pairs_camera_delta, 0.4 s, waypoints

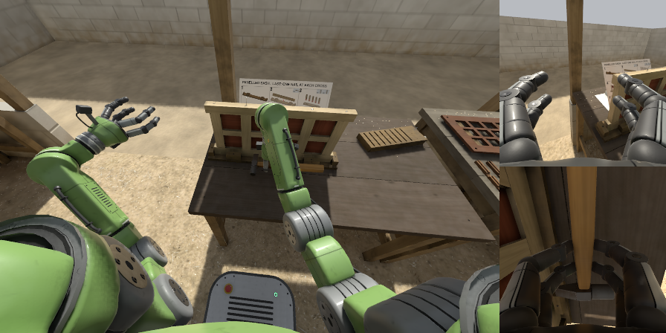R 90 -8 714, 11 52 85, -15 85 -50, 19, tips 19 -16 145, 18 19 146, -18 17 146, -18 -15 146. L -347 -178 557, 46 -71 54, 89 36 -27, 94, tips 18 55 147, 18 -55 146, -18 -55 147, -18 55 147. Base. Head 6 53. Camera 1407, 0 -60 -80

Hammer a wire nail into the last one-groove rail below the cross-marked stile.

R: position x=+8 y=-72 z=-92 rotation rx=+16.5 ry=+15.9 rz=-3.2 grip=-15 thumb thumb_x=+0 thumb_y=+29 thumb_z=-16 index index_x=+0 index_y=-43 index_z=-27 middle middle_x=+0 middle_y=-42 middle_z=-28 ring ring_x=+0 ring_y=+42 ring_z=-29 | L: position x=+0 y=+0 z=+0 rotation rx=-0.1 ry=+0.0 rz=+0.0 grip=-1 thumb thumb_x=+0 thumb_y=+0 thumb_z=+0 index index_x=+0 index_y=+1 index_z=+0 middle middle_x=+0 middle_y=+0 middle_z=+0 ring ring_x=+0 ring_y=+0 ring_z=+0 | base forward=+0 left=+0 turn_left=+0.0
